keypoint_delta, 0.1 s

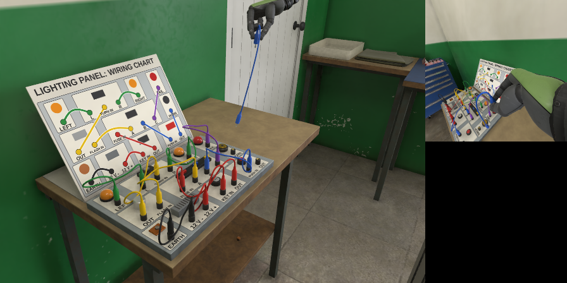R 131 173 990, -15 76 -64, -99 -9 13, 0, tips 16 37 124, 17 59 127, 7 46 63, -10 43 55. Camera 1332, 0 47 88, 100 -1 0

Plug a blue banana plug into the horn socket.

R511507510518491491526494488t501513495i502485495m500500500r500500500
